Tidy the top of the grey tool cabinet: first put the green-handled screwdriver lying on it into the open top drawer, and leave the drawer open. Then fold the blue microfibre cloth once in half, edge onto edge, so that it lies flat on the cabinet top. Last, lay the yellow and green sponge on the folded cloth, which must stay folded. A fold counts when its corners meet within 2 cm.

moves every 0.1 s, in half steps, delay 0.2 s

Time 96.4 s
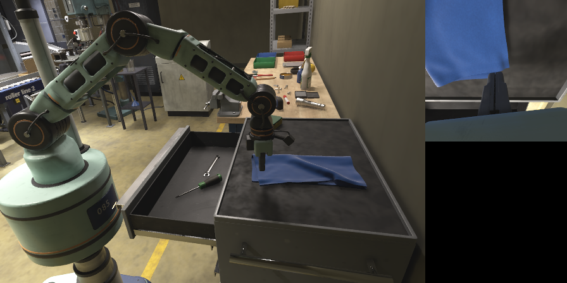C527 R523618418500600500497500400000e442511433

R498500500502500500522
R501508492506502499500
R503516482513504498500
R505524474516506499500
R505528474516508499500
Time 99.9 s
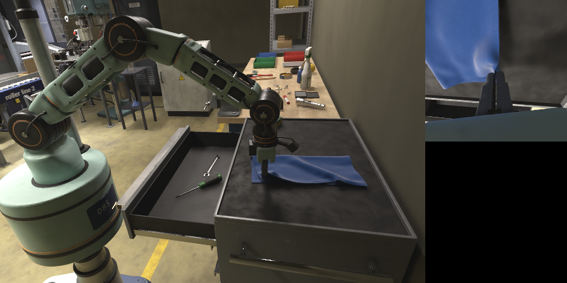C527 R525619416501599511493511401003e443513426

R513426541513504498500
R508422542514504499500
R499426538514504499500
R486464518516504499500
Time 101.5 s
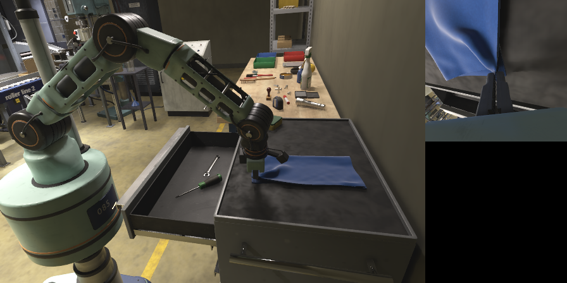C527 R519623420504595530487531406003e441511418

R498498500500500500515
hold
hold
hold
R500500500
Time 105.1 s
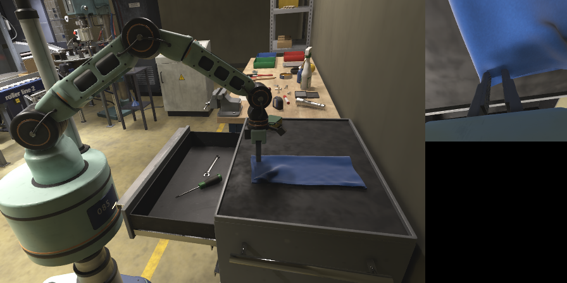C527 R525624445499600492488491401018e444516452

R499498508
hold
R500500500
hold
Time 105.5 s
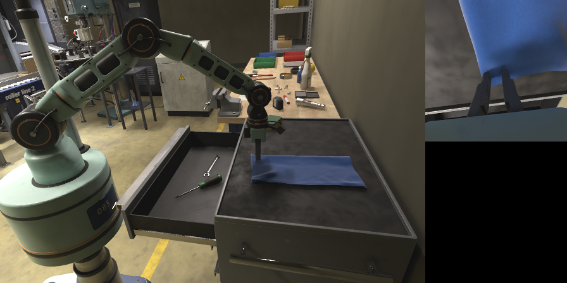C527 R524624447499600491488491401018e444516453

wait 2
R497498506
R496496509
R498478512
R502458509
R505442505
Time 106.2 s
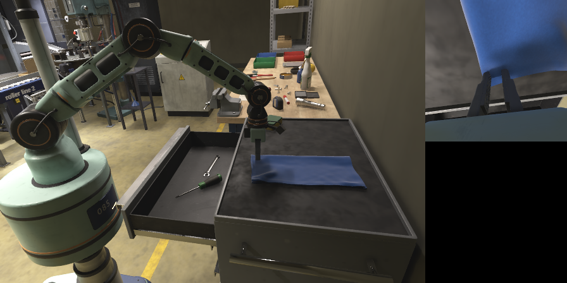C527 R524624448499600492488491401018e444516453

R506438503
R504454503
R502472500
hold
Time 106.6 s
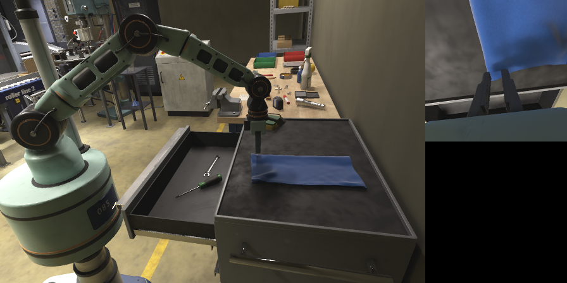C527 R525617449499600492488491401018e442513453

hold
hold
hold
R507492520501492496540
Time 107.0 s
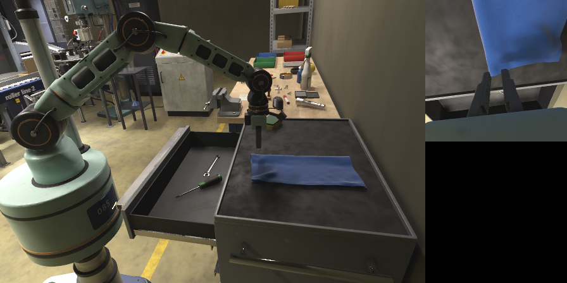C527 R525613449499600492488491401018e441512453

R515484539503482494540
R524474568506470491540
R529468585508462489540
R533468596510456488540
R534472602511454486540
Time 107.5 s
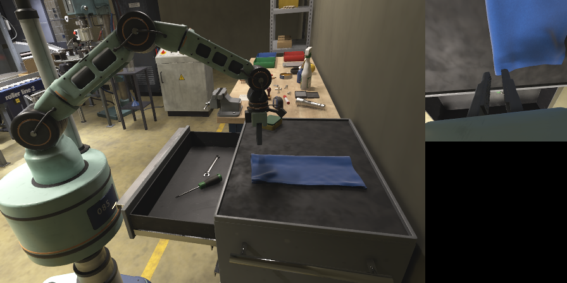C527 R527611454502600493495493400018e441512454

R535478604511452486523
R535486604511452486500
R535492604511452486500
R535498604511454486500e512530521
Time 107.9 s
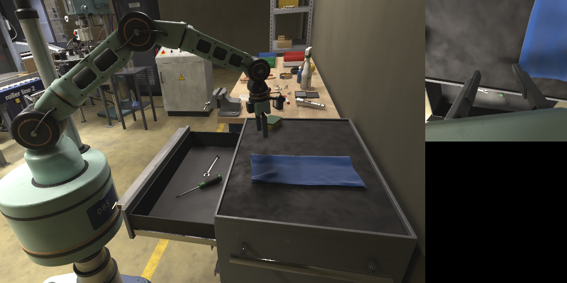C527 R533607469509600500519498402058e440512456

R535502604511454486500
R533502604511454486500
R533502606511454486500
R533500604511454486500
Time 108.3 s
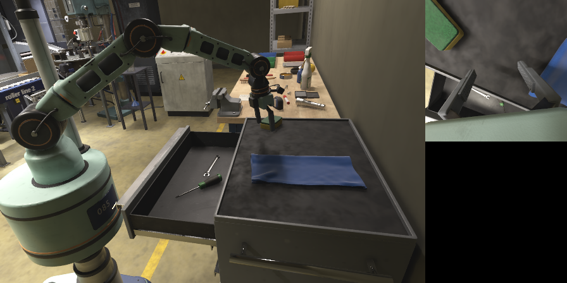C527 R538606485516598508544501410080e442516459

R531502606511454486500
R530502601510454488500
R526502588508460487500
R521500571508468489500
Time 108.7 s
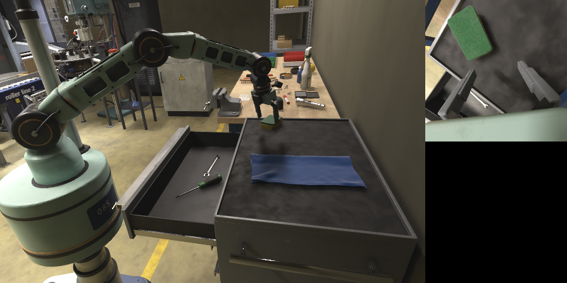C527 R544607502520596518565501424080e446524462

R514500547505478493500
hold
hold
hold
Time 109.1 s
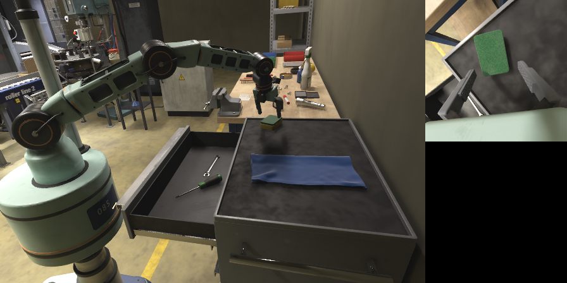C527 R548607515521594526579500438080e449533464

R500498500
hold
R502502502
R506516513
R510534524
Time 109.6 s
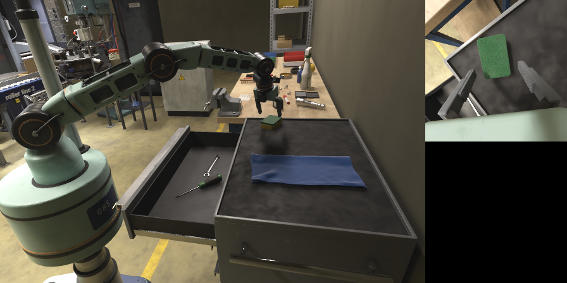C527 R548607516521594527580500440080e449534465

R513550527
R514556525
R512554521
R511548516
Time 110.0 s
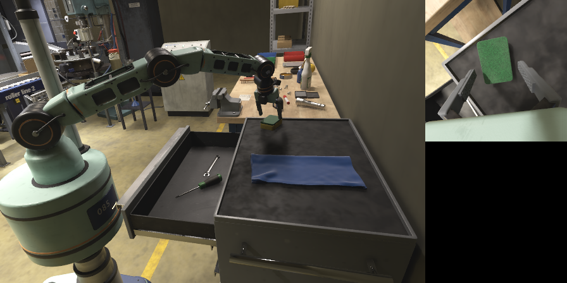C527 R549611519520594527580500440080e451540467

R508536512
hold
hold
hold
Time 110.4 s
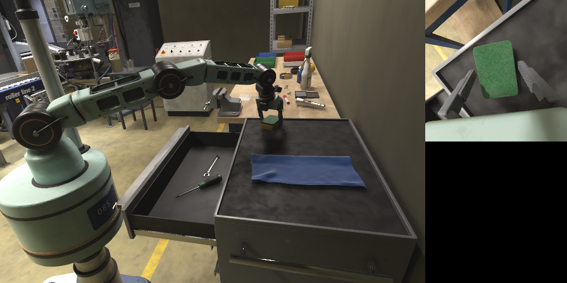C527 R551619521520594527580500440080e452551469

hold
R498498500500500500468
hold
hold
hold
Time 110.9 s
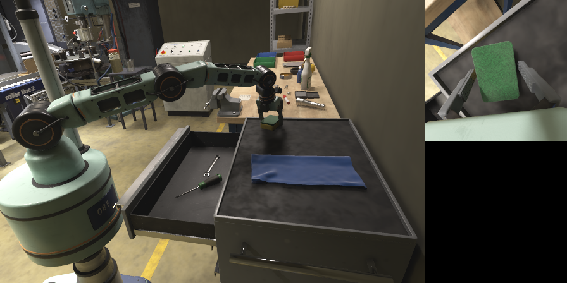C527 R551620522520594527580500440080e453552470

hold
hold
R500496498
R497474495
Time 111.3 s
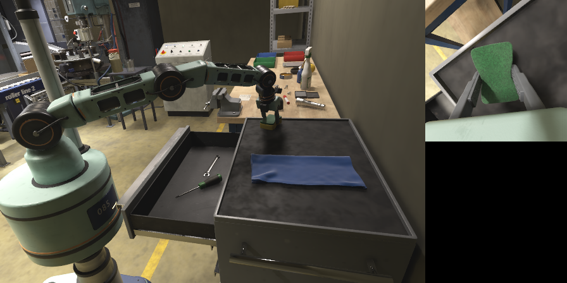C527 R551620522520594527580500440049e452552469

R494448489
R491422472500498500500
R489412451500496500500
R495428418500492500500
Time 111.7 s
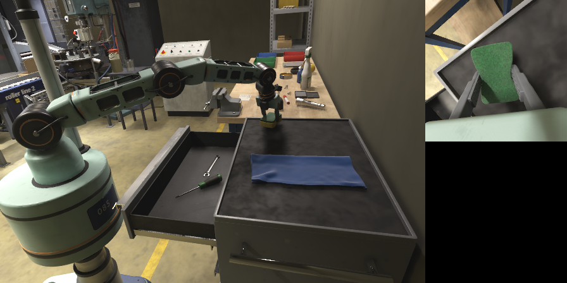C527 R551616521521594527580500440049e452549469

R498452390500488500500
R504476371500486500500
R506490361500484500500
R508496359500482500500
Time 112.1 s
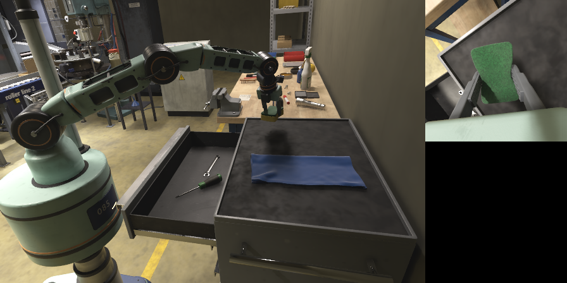C527 R550605508520594528583500444049e451535461

R508498359500482500500
R508498357500482502500
R506500357500482502500
R508498357500482502500
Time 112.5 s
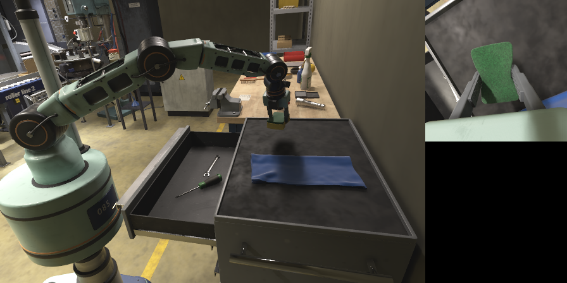C527 R552605486517594530588499452049e451529448

R508500357500482500500
R508500357500484500500
R506500357500484500500
R508498357500484500500
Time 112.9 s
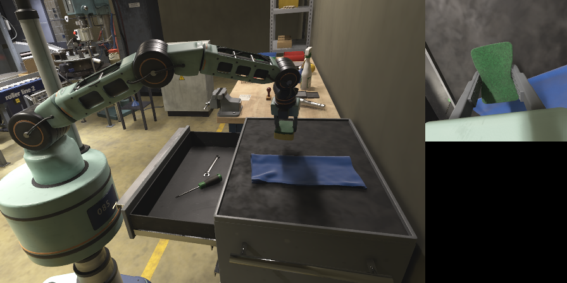C527 R553605463513594531592500461049e453530435

R508502357500482500500
R508510361500482500500
R506524371500484500500
R504548405
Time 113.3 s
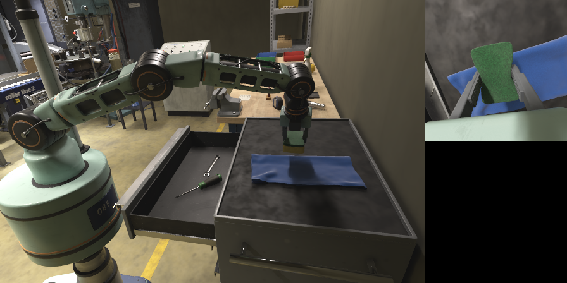C527 R555605441511594533595500469049e454536423

R500568443500494500500
R500570476
R502558490
R501536494
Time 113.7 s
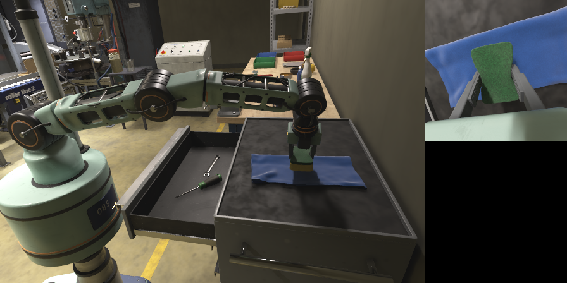C527 R555612427509594534597500475049e456547416

hold
hold
hold
hold
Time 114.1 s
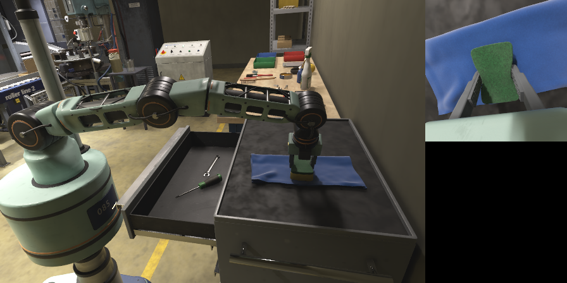C527 R555619425509594533597500475049e457552415

hold
hold
hold
R497500506
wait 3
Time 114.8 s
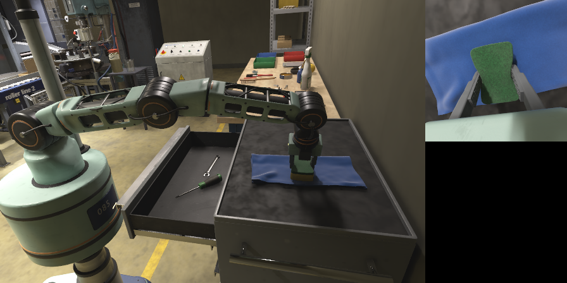C527 R555619425509594533597500475049e457552415

hold
R500498502500500500526
hold
hold
hold
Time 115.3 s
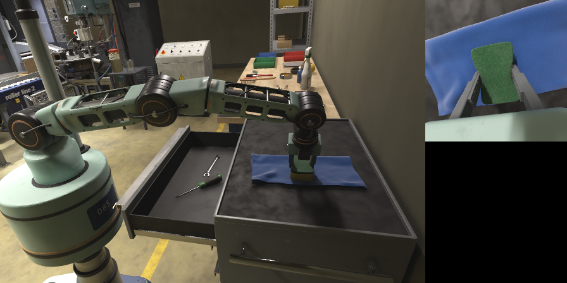C527 R555619426509594533597500475049e457551415

R498500500
hold
R498494498
R500476492
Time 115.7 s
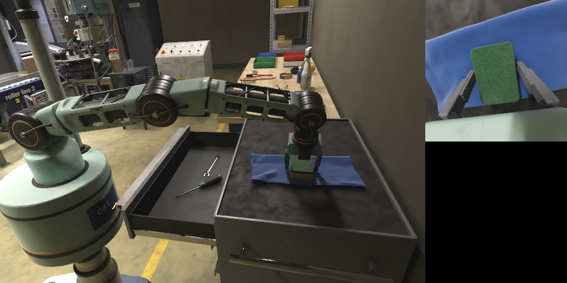C527 R555619426509594533597500475075e457551415

R494452487
R487420483
R476398487
R464384499
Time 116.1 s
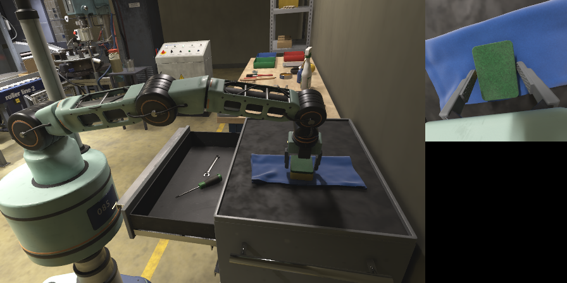C527 R555616425509594533597500475075e456549415

R453382512
R452396517
R458418517
R471448511
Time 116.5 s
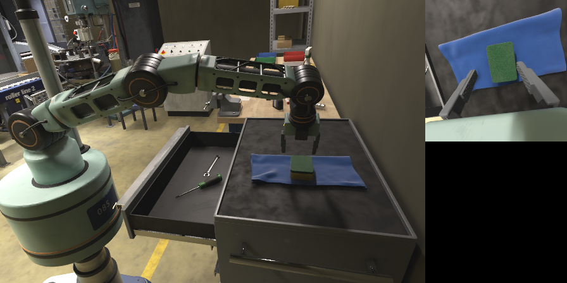C527 R550599424509594533597500475075e452534413

hold
hold
hold
R500496500
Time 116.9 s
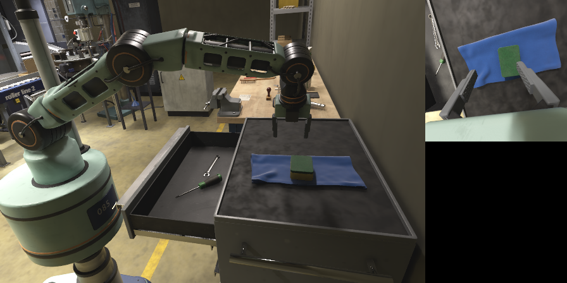C527 R545589426509594533597500475075e446522413

hold
hold
hold
hold
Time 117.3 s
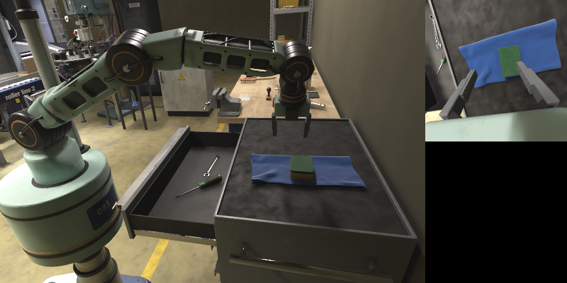C527 R545589426509594533597500475075e446522413

hold
hold
hold
hold
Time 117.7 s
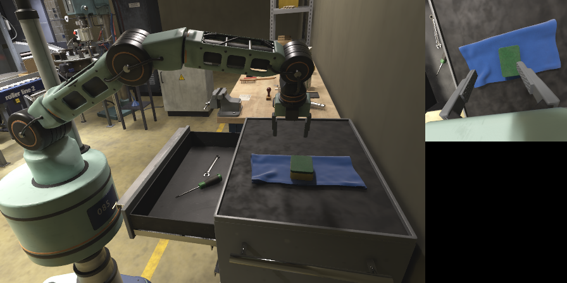C527 R545589426509594533597500475075e446522413

hold
hold
hold
hold
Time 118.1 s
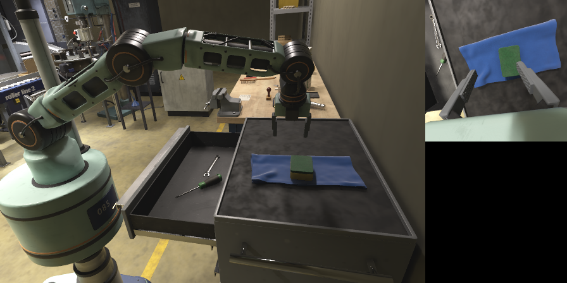C527 R545589426509594533597500475075e446522413

done
